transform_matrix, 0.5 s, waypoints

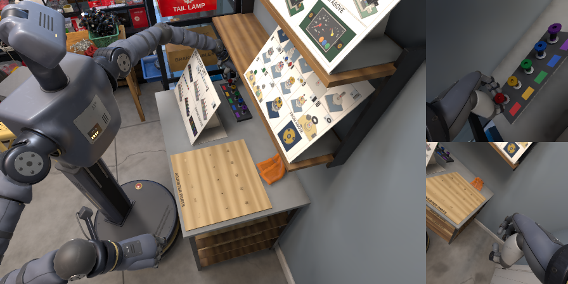R 442 -300 352, 0 0 -100, 76 65 0, 11, tips 17 28 107, 17 66 108, 6 43 74, -10 40 66, -21 39 60. L 384 741 69, -13 -4 -99, -95 -29 14, 24, tips 15 -27 124, 24 -66 125, 6 -65 125, -10 -42 57, -22 -41 52. Base. Camera 661 -401 1082, -19 55 -81, 95 31 -1
right matrix: -0.648 0.762 -0.004 0.442 0.762 0.648 0.004 -0.300 0.006 0.000 -1.000 0.352; gripper: 0.011; thumb: 0.017 0.028 0.107; index: 0.017 0.066 0.108; middle: 0.006 0.043 0.074; ring: -0.010 0.040 0.066; little: -0.021 0.039 0.060
left matrix: 0.291 -0.948 -0.131 0.384 -0.957 -0.288 -0.041 0.741 0.001 0.137 -0.991 0.069; gripper: 0.024; thumb: 0.015 -0.027 0.124; index: 0.024 -0.066 0.125; middle: 0.006 -0.065 0.125; ring: -0.010 -0.042 0.057; little: -0.022 -0.041 0.052
base: 0.000 0.000 0.000

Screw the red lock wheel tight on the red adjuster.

right matrix: -0.648 0.762 -0.003 0.442 0.762 0.648 0.005 -0.300 0.006 0.000 -1.000 0.352; gripper: 0.012; middle: 0.006 0.043 0.073; little: -0.021 0.039 0.059
left matrix: 0.789 -0.608 -0.087 0.383 -0.614 -0.782 -0.108 0.741 -0.002 0.139 -0.990 0.078; gripper: 0.030; thumb: 0.015 -0.025 0.125; index: 0.024 -0.069 0.125; middle: 0.006 -0.070 0.125; ring: -0.010 -0.041 0.061; little: -0.021 -0.038 0.057
